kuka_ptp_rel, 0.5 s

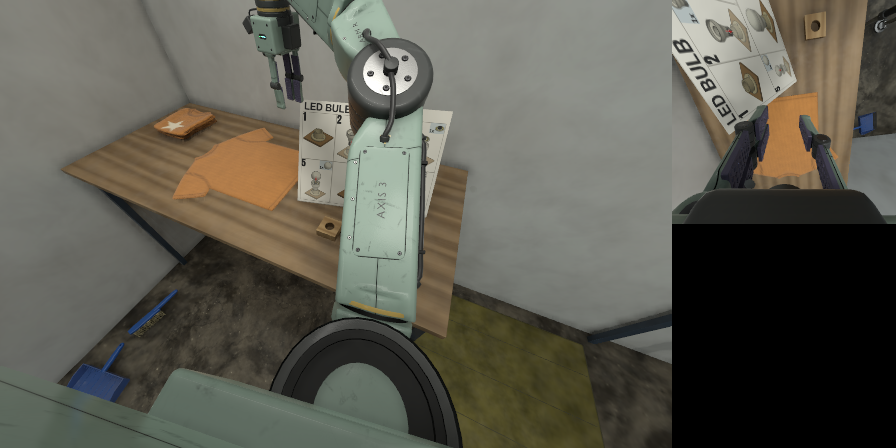R joints 2 120 -88 49 -67 111 -19, 769 265 312, 0 0 -100, -94 33 0, 40. Torso joints 618. Base. Camera 230 17 542, 61 14 -78, 23 -97 0

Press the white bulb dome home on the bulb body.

PTP_REL {A1 -0.06, A2 -0.08, A3 -0.05, A4 -0.17, A5 -0.04, A6 0.00, A7 -0.14}
SET_base({forward 21.4, left -91.5, turn_left 5.49})
